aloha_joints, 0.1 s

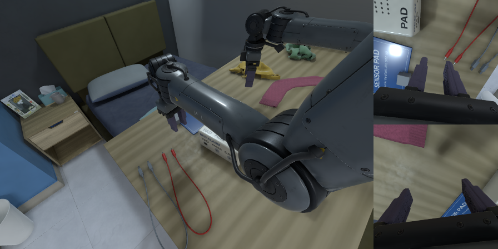R joints -11 -7 15 108 -8 -94 -31, 363 -293 152, 4 5 -100, -39 92 3, 94. L joints 12 -5 -19 80 -11 -93 21, 471 69 146, 0 0 -100, 17 99 0, 32. Torso joints 630. Base. Camera 147 359 559, 50 -51 -70, -80 -58 -15
[0.202, -0.085, -0.340, 1.399, -0.189, -1.619, 0.366, 0.34, -0.198, -0.125, 0.263, 1.892, -0.138, -1.641, -0.542, 1.00, 0.630, 0.000, 0.000, 0.000]

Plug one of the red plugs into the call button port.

[0.209, -0.079, -0.309, 1.381, -0.232, -1.605, 0.301, 0.34, -0.347, -0.164, 0.205, 1.983, -0.189, -1.577, -0.580, 1.00, 0.630, 0.000, 0.000, 0.000]
